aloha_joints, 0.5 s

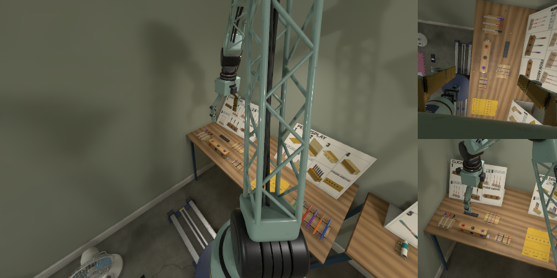R joints 37 27 110 0 44 -37, 583 -413 334, 0 0 -100, 0 -100 0, 176. Torso joints 155. Camera 45 157 831, 58 -47 -67, -63 -78 0
[0.641, 0.468, 1.914, 0.000, 0.760, -0.641, 1.00, 0.155]

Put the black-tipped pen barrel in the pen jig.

[0.641, 0.465, 1.912, 0.000, 0.765, -0.641, 1.00, 0.138]
